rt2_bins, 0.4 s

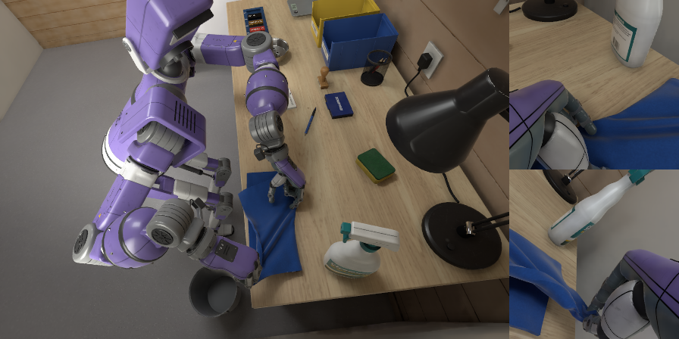R 267 -543 79, 10 -37 -93, 93 -29 21, 0, tips 15 41 123, 17 55 125, 7 45 63, -10 43 56. L 373 -350 24, -38 -40 -84, -91 34 25, 28, tips 15 -17 124, 15 -76 125, 7 -43 75, -10 -40 66. Camera 329 -630 672, -3 53 -85, 99 -10 -10

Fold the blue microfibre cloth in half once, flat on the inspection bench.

0 126 124 129 128 128 130 255 128 128 128 128 128 128 128 128 128 128 128 128 128 128 128 128 128 128 173 128 128 128 128 128 128 128 128 128 128 128 128
